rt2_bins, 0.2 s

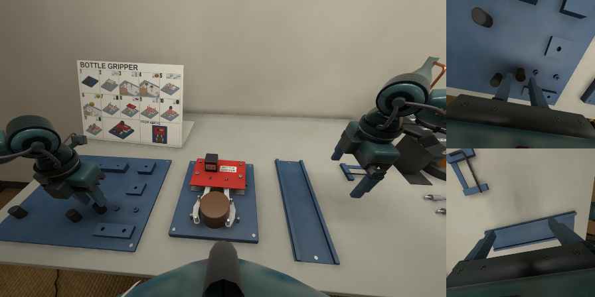R 400 -310 937, 0 0 -100, -100 9 0, 110. L 356 333 880, 0 0 -100, -8 -100 0, 34. Base. Head 0 42. Camera 113 0 1279, 74 0 -67, 0 -100 0

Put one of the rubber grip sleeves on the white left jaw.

0 128 128 128 128 128 128 0 128 128 124 128 128 128 176 128 128 128 128 128
